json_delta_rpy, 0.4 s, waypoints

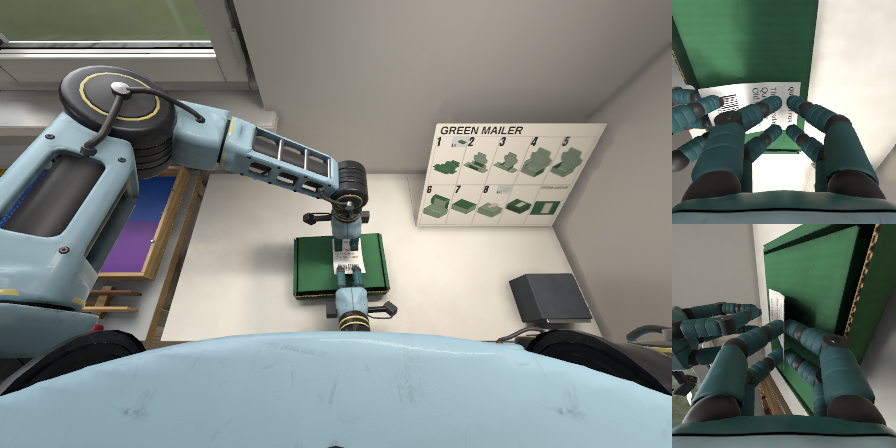R 295 -29 884, 87 4 -50, -50 -3 -87, 0, tips 18 -5 131, 19 6 131, -19 5 130, -19 -6 130. L 379 -23 896, 0 0 -100, 100 5 0, 4, tips 19 10 131, 19 -10 131, -19 -10 131, -19 10 131. Base. Head 0 62. Camera 117 -1 1473, 47 0 -88, 0 -100 0

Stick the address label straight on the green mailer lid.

{"right": {"position": {"x": -0.3, "y": 0.6, "z": -1.1}, "rotation": {"roll": 0.0, "pitch": 0.2, "yaw": 0.1}, "thumb": {"thumb_x": 0.0, "thumb_y": 7.1, "thumb_z": -3.1}, "index": {"index_x": 0.0, "index_y": -12.4, "index_z": -6.0}, "middle": {"middle_x": 0.0, "middle_y": -11.1, "middle_z": -5.8}, "ring": {"ring_x": 0.0, "ring_y": 11.8, "ring_z": -5.8}}, "left": {"position": {"x": -1.8, "y": -0.9, "z": -32.4}, "rotation": {"roll": -0.4, "pitch": -0.2, "yaw": 0.0}, "grip": 0.04, "thumb": {"thumb_x": 0.0, "thumb_y": -0.6, "thumb_z": -0.3}, "index": {"index_x": 0.0, "index_y": -0.1, "index_z": 0.1}, "middle": {"middle_x": 0.0, "middle_y": -0.3, "middle_z": 0.1}, "ring": {"ring_x": 0.0, "ring_y": 0.0, "ring_z": 0.1}}, "base": {"forward": -0.1, "left": -0.1, "turn_left": 0.0}}
